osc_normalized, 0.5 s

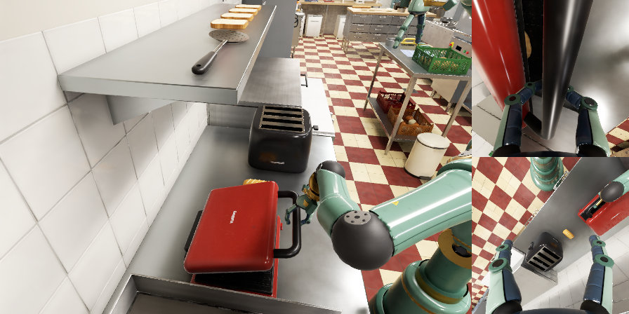R 301 33 1472, 0 0 -100, 0 100 0, 83, tips 0 -50 96, 0 49 97. L 298 328 1050, 18 37 -91, -64 -66 -40, 9, tips 0 10 97, 0 -10 97. Camera -22 748 1609, 67 -48 -57, -58 -82 1

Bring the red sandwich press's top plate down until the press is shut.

[0.000, 0.000, 0.000, 0.000, 0.000, 0.000, -1.00, 0.000, 0.000, 0.000, 0.000, 0.000, 0.000, -0.081, -0.090, -0.401, -0.173, 0.097, -0.031, 0.86, 0.000, 0.000, 0.000, 0.000, 0.000, 0.000]
